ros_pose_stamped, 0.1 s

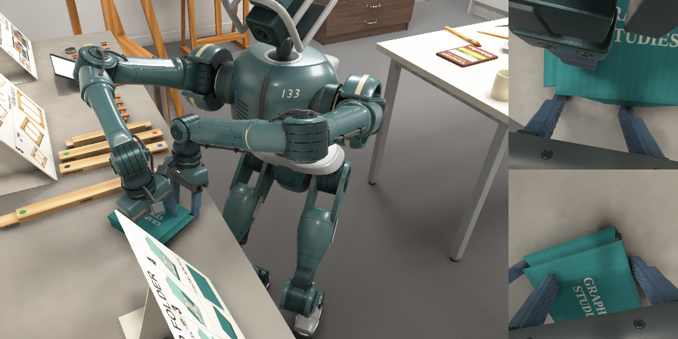R 456 -119 34, -17 5 -98, 95 -26 -17, 90. L 355 -110 15, 18 -1 -98, -28 -96 -4, 65. Base. Camera 1035 414 761, -72 -35 -60, -44 90 0
right_pose: {position: {x: 0.4561, y: -0.1188, z: 0.0340}, orientation: {x: -0.793, y: -0.603, z: 0.052, w: 0.070}}
right_gripper: {position: 0.0899}
left_pose: {position: {x: 0.3547, y: -0.1105, z: 0.0152}, orientation: {x: -0.985, y: 0.143, z: -0.091, w: 0.008}}
left_gripper: {position: 0.0647}
base: {forward: 0.0000, left: 0.0000, turn_left: 0.000}

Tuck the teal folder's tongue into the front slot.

right_pose: {position: {x: 0.4542, y: -0.1183, z: 0.0272}, orientation: {x: -0.795, y: -0.600, z: 0.052, w: 0.068}}
right_gripper: {position: 0.0895}
left_pose: {position: {x: 0.3602, y: -0.1110, z: 0.0172}, orientation: {x: -0.988, y: 0.119, z: -0.097, w: 0.010}}
left_gripper: {position: 0.0645}
base: {forward: 0.0000, left: -0.0001, turn_left: 0.000}
